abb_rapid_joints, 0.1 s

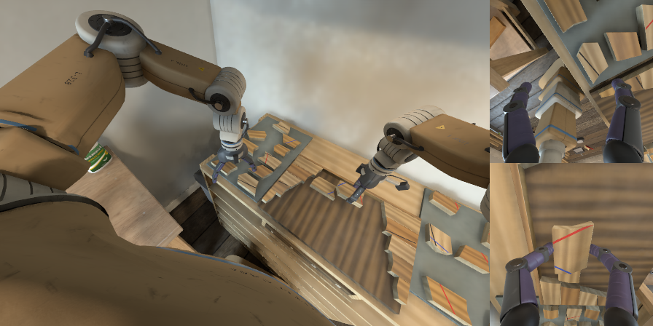R joints 89 -1 -121 36 -69 25 -34, 510 -189 81, -1 0 -100, -97 25 1, 51, tips 0 -34 146, 0 33 146. L joints 103 26 -114 107 -69 5 -56, 372 213 129, 0 0 -100, 71 -71 0, 126, tips 0 75 146, 0 -74 147. Torso joints 601. Base. Camera 87 35 605, 56 27 -78, 43 -90 0
T_ROB_R: MoveAbsJ [89.2,-0.9,-121.5,35.6,-69.4,24.8,-34.2], vmax, fine, tool0;
T_ROB_R: g_MoveTo 50.7;
T_ROB_R: Set_thumb [0.0,-34.0,145.9];
T_ROB_R: Set_index [0.0,33.3,146.3];
T_ROB_L: MoveAbsJ [103.0,26.1,-114.0,106.7,-69.3,5.4,-55.9], vmax, fine, tool0;
T_ROB_L: g_MoveTo 126.1;
T_ROB_L: Set_thumb [0.0,74.5,146.0];
T_ROB_L: Set_index [0.0,-74.0,146.6];
Set_torso [601.3];
Set_base [0.0,0.0,0.0];

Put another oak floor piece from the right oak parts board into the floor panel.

T_ROB_R: MoveAbsJ [89.0,-1.1,-121.5,35.5,-69.2,24.6,-34.1], vmax, fine, tool0;
T_ROB_R: g_MoveTo 35.9;
T_ROB_R: Set_thumb [0.0,-12.7,140.1];
T_ROB_R: Set_index [0.0,3.1,137.3];
T_ROB_L: MoveAbsJ [103.0,26.1,-114.0,106.7,-69.3,5.5,-56.0], vmax, fine, tool0;
T_ROB_L: Set_index [0.0,-74.1,146.5];
Set_base [0.1,0.1,0.0];
